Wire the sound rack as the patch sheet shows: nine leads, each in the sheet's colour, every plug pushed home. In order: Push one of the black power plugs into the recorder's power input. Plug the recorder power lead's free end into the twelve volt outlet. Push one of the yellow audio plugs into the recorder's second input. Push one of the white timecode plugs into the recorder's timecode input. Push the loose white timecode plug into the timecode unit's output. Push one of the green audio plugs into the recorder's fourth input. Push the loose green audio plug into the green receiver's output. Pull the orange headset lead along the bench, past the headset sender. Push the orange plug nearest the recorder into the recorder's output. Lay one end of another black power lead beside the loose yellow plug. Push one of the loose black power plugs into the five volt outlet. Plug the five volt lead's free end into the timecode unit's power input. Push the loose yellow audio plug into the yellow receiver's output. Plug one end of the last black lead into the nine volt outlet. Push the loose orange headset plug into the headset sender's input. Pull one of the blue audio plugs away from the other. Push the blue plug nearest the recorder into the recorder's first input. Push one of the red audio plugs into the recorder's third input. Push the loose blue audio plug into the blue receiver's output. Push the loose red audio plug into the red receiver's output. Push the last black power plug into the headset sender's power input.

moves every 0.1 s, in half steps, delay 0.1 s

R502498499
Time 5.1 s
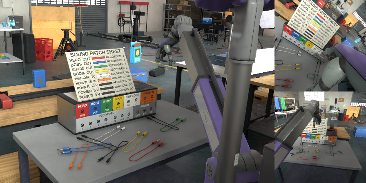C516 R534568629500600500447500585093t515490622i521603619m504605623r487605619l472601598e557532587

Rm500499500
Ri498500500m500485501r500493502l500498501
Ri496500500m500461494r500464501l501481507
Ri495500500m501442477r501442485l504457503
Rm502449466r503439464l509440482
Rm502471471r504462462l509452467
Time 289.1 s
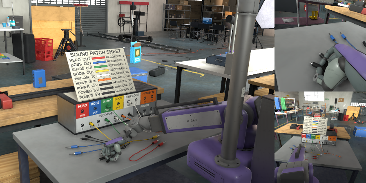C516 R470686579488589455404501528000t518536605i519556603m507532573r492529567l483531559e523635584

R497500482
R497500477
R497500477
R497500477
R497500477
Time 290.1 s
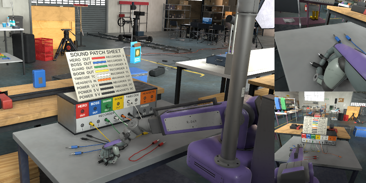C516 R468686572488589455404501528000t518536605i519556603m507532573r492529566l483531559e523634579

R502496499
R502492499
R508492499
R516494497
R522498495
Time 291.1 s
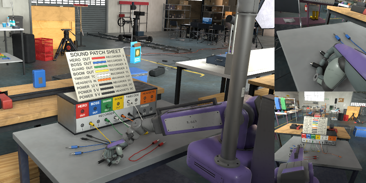C516 R473686571488589455404501528000t518536605i519556603m507532573r492529566l483531559e527634577

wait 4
R501500502
hold
hold
hold
Rt500502499i501498499r500500499
Rt500500501i500500501r500500501l499500500
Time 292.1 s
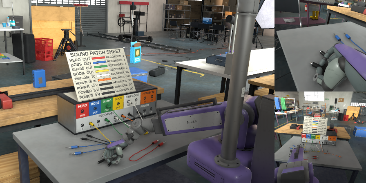C516 R472686571488589455404501528000t518536605i519556603m507532573r492529566l483531559e526634577

Rt500499500i500501500r499500500l500500499
Rr500500499l501500500
Rt500498500i500501500r500500499l501500500
Rt500498500i500502500
Rt500494501i499506501m500500501r500500501l500500501
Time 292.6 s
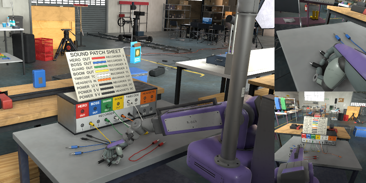C516 R472686571488589455404501528000t519535605i519557603m507532573r492529567l483531558e526634578

Rt499493500i497511502m500501507r500500503l499501504
Rt499496499i498508502m500502509l500500508
Ri499503501m500500507r500501503
R502500499t500501499m500501505r500501503l500501507
R502502499t500501500r500501503l500501506
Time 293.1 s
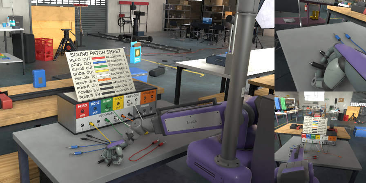C516 R472686571488589455404501528006t518529604i518567605m507533581r492529571l482531565e526634578

R499502498m500501503r500501503
Rm500501503r500501503
Rm499501502r499501503l501501502
Rm499501501
Rm500502501
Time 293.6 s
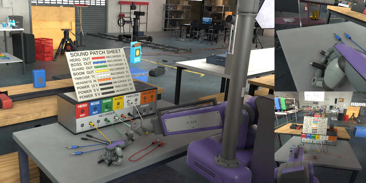C516 R472687571488589455404501528005t518530604i518566605m506534585r492531577l482532570e526635577

hold
Rm500501501
Rt499502500i500498500
Rt500505500i501495500
hold
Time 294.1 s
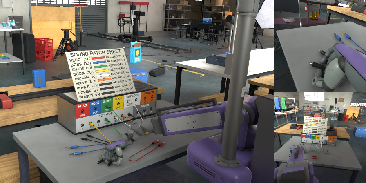C516 R472687571488589455404501528005t517531604i518565605m506536586r491531578l482532570e526635577

Ri501495499
Rt500502500i501495499
R503498501i501495499
Rt500498499i500499499
R503500501t500502498i500496498m500500499r500500498l501500499
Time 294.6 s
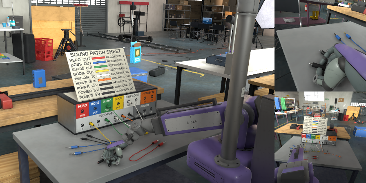C516 R472687571488589455404501528000t518534605i519558605m506536586r491531578l482532570e526635577

Rt500505498i500495497m500498496r500499496l501499496
R502500499l502499496
R502500499t500504498m500498496r500499496l502499496
Rt500504498m500498496r500499496l502500496
Rm500499496r500499496l501499496
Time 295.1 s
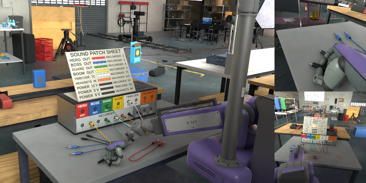C516 R472687571488589455404501528000t518535604i519557604m506534582r491530574l483531565e526635577

Rm500499496r500499496l501500496
Rm500499496r500499496
Rm500499496r500499496l501500498
hold
Ri501495497m500500497r500500496l500500499
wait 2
R500492500t500505497i501493497r500501498l501501501
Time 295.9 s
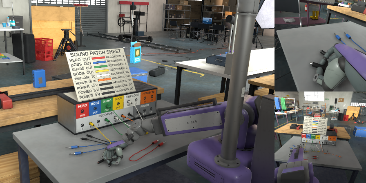C516 R472687571488589455404501528000t518536604i519558604m507532574r492529567l483530559e526635577

R497486499t501511494i503488493m500501501r500501499l501500502
R496482495t502517489i504484488m500501500r500501498l501500501
R494480492i504484488m500500498r500500497l501500500
R493480490t502518488i504484488m500500497r500500496l500500499
R490482487
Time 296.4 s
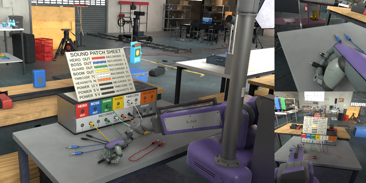C516 R471684570488589455404501528000t518536605i519555603m507533573r492529566l483531558e525631576

R487482479m500500498l500500499
R481482471499502503500
R478480464499504503500
R473478457499506503500
R470478456501506502500
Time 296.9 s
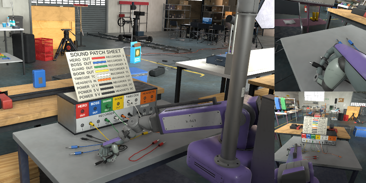C516 R466679563486588455405500530000t518536605i519556603m507533570r492529564l483531557e522628569

R469478457501506502500
R468476459498506501500
R468476459498508501500
R466478460500510500500
R465478458501510502500
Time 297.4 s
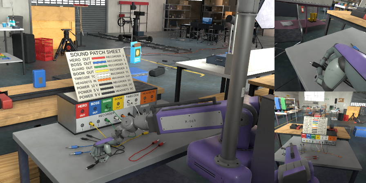C516 R458674553483588456407500536000t518536605i519556603m507533570r492529564l483531557e515624559

R462476457501510502500
R461474456499510503500
R461472456498510501500
R463472459500508500500
R464474461500508500500
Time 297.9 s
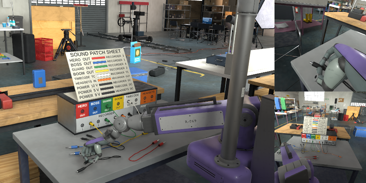C516 R447668542479588458410500544000t518536605i519556603m507533570r492529564l483531557e508619548

R467478464501508502500
R475484472499508503500
R483490481
R492494491
R497496499500500500500
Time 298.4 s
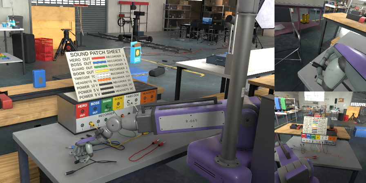C516 R440664534476588459413499549000t518536605i519556603m507533570r492529564l483531557e503617542

hold
R503498501
hold
hold
R502492506500502500500
R504486509500504500500
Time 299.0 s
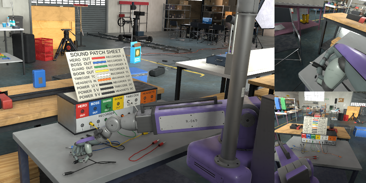C516 R440664534477588459413499549000t518536605i519556603m507533570r492529564l483531557e503617542

R504476516500506500500
R507468521500508500500
R509458527500510500500
R511450532500512500500
R514442538502514499500
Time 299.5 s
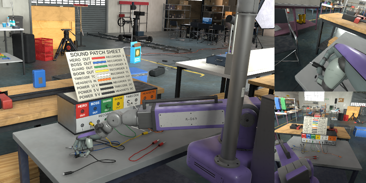C516 R441657539474588461416500554000t518536605i519556603m507533570r492529564l483531557e505610544

R517436540502516499500
R518430542499516498500
R516426543500518500500
R513420540500518500500
R515414539500518500500
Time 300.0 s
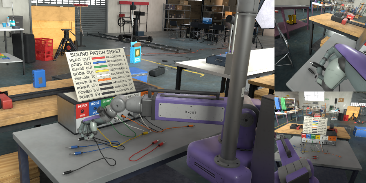C516 R445640550469588465425500566000t518536605i519556603m507533570r492529564l483531557e509596548

R515404539500518500500
R516398539500518500500
R517392540500518500500
R519392540500518500500
R521392539500520500500
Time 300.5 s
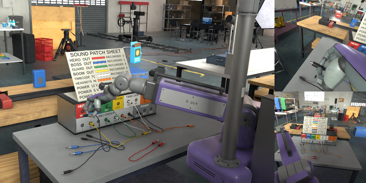C516 R448615560464588470436500577000t518537605i519555603m507533570r492529564l483531557e511575551

R521392539500520500500
R520392537500518500500
R518390536500518500500
R519392533502520499500
R521394530502522499500
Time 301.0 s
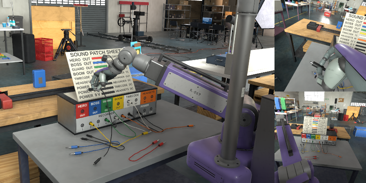C516 R453588570460588476450501587000t518537605i519555603m507533570r492529564l483531557e513553554

R521392530501524502500
R522388532500524500500
R524392536500526500500
R526400541500526500500
R536412548500528500500
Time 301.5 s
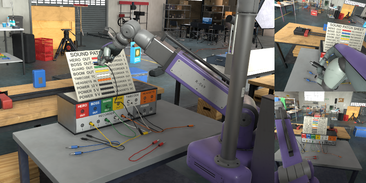C516 R458561578455588486470500595000t518537605i519555603m507533570r492529564l483531557e513530555

R548424556502530499500
R561446567502532499500
R571466574500532500500
R580484575500530500500
R585494572502530499500
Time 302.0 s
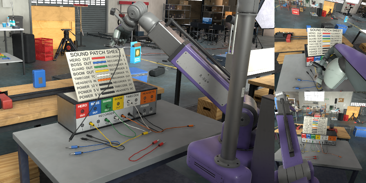C516 R472547595453588498496500600000t518537605i519555603m507533570r492529564l483531557e520520563

R588498573502530499500
R587498576501528497500
R585498572499528498500
R584500571499528498500
R587500572502526499500
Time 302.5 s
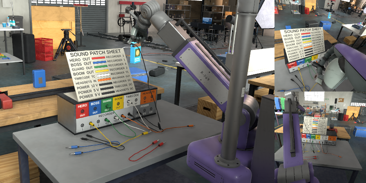C516 R494546613454588509520501598000t518537605i519555603m507533570r492529564l483531557e532520573

R586498574502524499500
R585500572502524499500
R584502571501524497500
R584506569501522497500
R580506566501522497500
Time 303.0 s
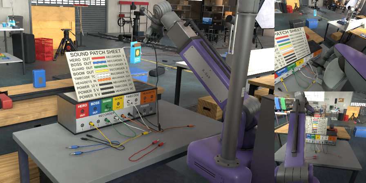C516 R515546631457588519540500592000t518537605i519555603m507533570r492529564l483531557e544521584

R574504562500520500500
R567502556500518500500
R561502550502516499500
R556504546501514497500
R549502538501512497500
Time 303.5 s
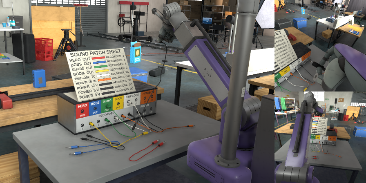C516 R532547645460588525554500584000t518537605i519555603m507533570r492529564l483531557e553521594

R539502529500510500500t500516489i503485489
R522500515t501518488i504484488
Rt500513491i503487491m500500499r500499498
Rt500509494i502491494m500499499l501500499
R502500499t500508495i502492495l501500500
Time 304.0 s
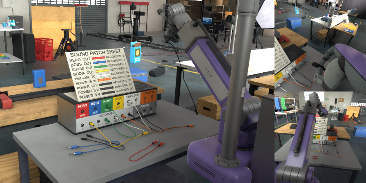C516 R538548650462588527558500581000t518537605i519555603m507533570r492529563l483531556e555522597

hold
hold
hold
R509498505500502500500
R513498510500504500500
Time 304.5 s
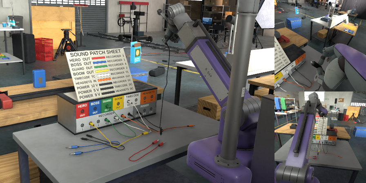C516 R538548650462588527558500581000t517540603i522551601m507532569r492528563l483531556e556522597

R512500508t502508496i500494497m500501501r499500500
R502498499500500500500t502510495i500493496
R498498496
Rt502510494i502492494
hold
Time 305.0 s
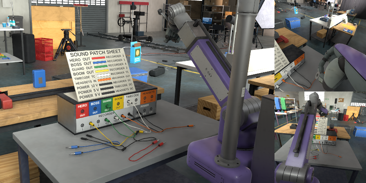C516 R539548651462588528559500581000t517542603i520551601m507533570r492528563l483531556e556522598

hold
Rt503511493i502491493
Rt503513492i502490492
Rl500500501
R500504500500496500500t502507496i501495496m500500503r500500503l500501504
R497510497500492500500t501497499i499506501m500501511r500500506l500500505
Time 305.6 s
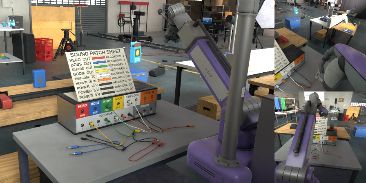C516 R539548651462588527559500581000t517542603i520551601m507533571r492528564l482531557e556522598

R492518497500486500500t500489501i498514503m500502510r500502511l501500510
R487524495500482500500t500491500m499502512l500501510
R482534493500476500500t500491502m500501506
R476542490501470502500t501496501i499503501m500501504r499501503l500502505
R473548492501466502500m500501502r499501503
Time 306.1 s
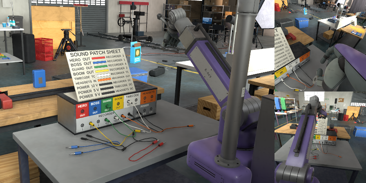C516 R534555649458588520543500590004t517531604i518565604m507535585r492531576l482532569e558529597

R471552493500464500500m500501502
R471550493500464500500m500501501
R473550492500464500500
R472548490499464503500
R472550490499464503500
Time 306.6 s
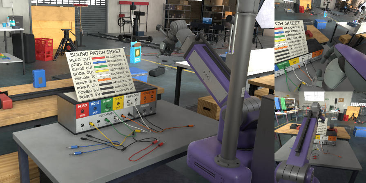C516 R526569647454588506514500599005t518530604i518565605m507536586r491531579l482532570e561540599

R470550491501464502500
R469550494500464500500
R470550495500464500500
R472548495500464500500
R472550490501464502500
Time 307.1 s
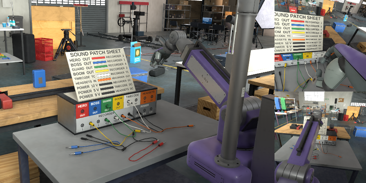C516 R518582645454589492482500598005t518530604i518565605m507536586r491531579l482532570e561551603

R473550488501464502500
R475552487498464501500
R476552489500464500500
R476554489500464500500
R472558486500464500500
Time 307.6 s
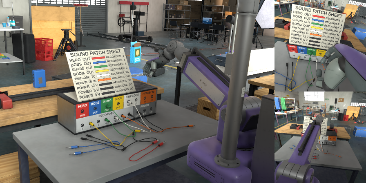C516 R511595641459588478453500588005t518530604i518565605m507536586r491531579l482532570e560562609

R470574480498468501500
R467592475498472501500
R465602469500476500500
R465600465500476500500
R465600463500476500500
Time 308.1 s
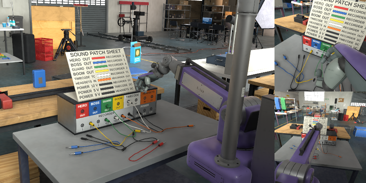C516 R502618634465588468432500574005t518530604i518565605m507536586r491531579l482532570e555580611

R465598463500476500500
R466598462500476500500
R466598462501476502500
R468602461500476500500
R470600465500476500500
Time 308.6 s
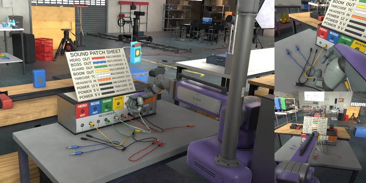C516 R494644624473588462418500558005t518530604i518565605m507536586r491531579l482532570e547600610

R477592471500480500500
R484582477500484500500
R490574481500490500500
R494568485
R501564487
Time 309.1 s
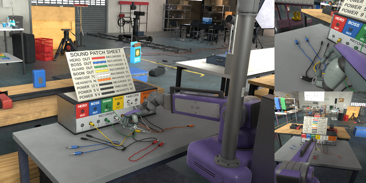C516 R489665618478588458412500547005t518530604i518565605m507536586r491531579l482532570e542617610

R509564490
R512560493
R513556495
R509546496
R506532498
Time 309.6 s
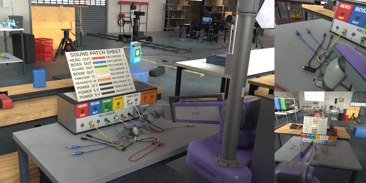C516 R491680616477588458412500547005t518530604i518565605m507536586r491531579l482532570e543630609

R501514497
R501504497
hold
R503498501
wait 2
R504504509502498499500
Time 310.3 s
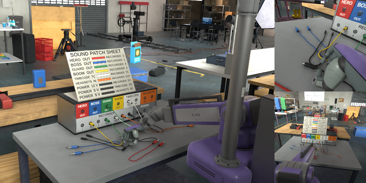C516 R491682616478588458412500547005t518530604i518565605m507536586r491531579l482532570e543632608

R507510517
R506516515500498500500
R505518507
R503514501
R500510500
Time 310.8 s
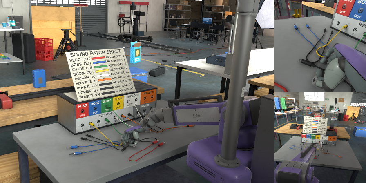C516 R492686618478588458411500546005t518530604i518565605m507536586r491531579l482532570e544635611

R499506498
R498502494
R493500488
R490498482
R491498478
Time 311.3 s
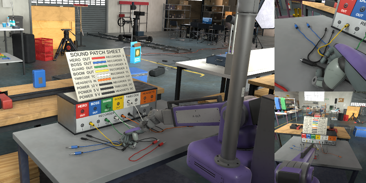C516 R490687616478588459411500546005t518530604i518565605m507536586r491531579l482532570e542635609

R490498476
R491498478
R490498481
R493498483
R495498487
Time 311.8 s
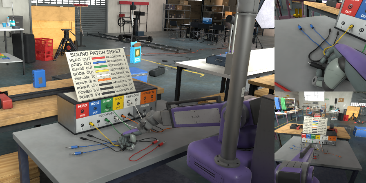C516 R487687611478588459411500546005t518530604i518565605m507536586r491531579l482532570e540635605

hold
hold
hold
hold
Rt500503500i501497500
Rt500505500i501495499
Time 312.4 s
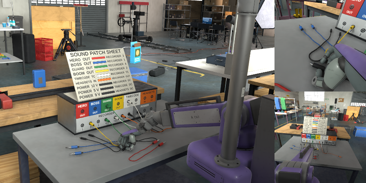C516 R487687610478588459411500546005t518530604i518565605m507536586r491531579l482532570e540635604

hold
Ri500495499
Ri500496499
Rt500502500i500498500
R502500499t500499499i500499499r500500499
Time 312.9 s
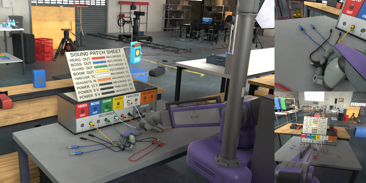C516 R487687610478588459411500546000t518535604i519559604m507536586r491531579l482532570e540635604

Rt500501498i501497498m500499496r501499496l501499497
Rt500503498i501495498m500498496l501499496
R502500499m500498496r500499496l502499496
Rt500504499m500498496r500499496l502499496
R502502499m500498496r500499496l501499496
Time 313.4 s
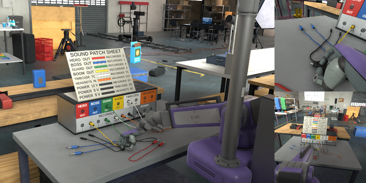C516 R487687610478588459411500546000t518536604i519558603m507534582r492530575l483531566e540635604

Rm500499496r500499496l501499496
R500500500m500499496r500499496
Rm500499496r500499496l500500498
hold
Rm500500497r500500496l500501499
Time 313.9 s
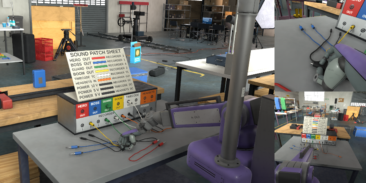C516 R487687610478588459411500546000t518536604i519558604m507532576r492529569l483530561e540635604

hold
hold
R501492502t500504498i501494497r500500497
R502486504t501509495i502490494r500500498
R504480505t501514491i503485490r500500498
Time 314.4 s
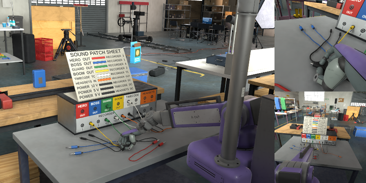C516 R487686611478588459411500546000t518536604i519557604m507532574r492529567l483531559e540634604

R507478506t502515490i503486490m500500498r500500497l501500500
R510480509t502517489i503486490m500500497l501500499
R513480510i503486490
R517478514500502500500r499500497l500500499
R520472522500506500500t502517488m500500499
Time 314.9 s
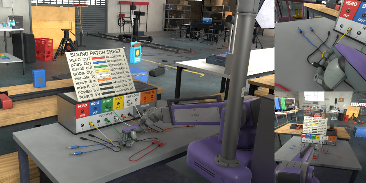C516 R489681613478588459412500547000t518537605i519556603m507532571r492529565l483531557e542630606

R526470530500508500500
R533470536500508500500
R538472543500508500500
R542476547500510500500
R546478552500514500500
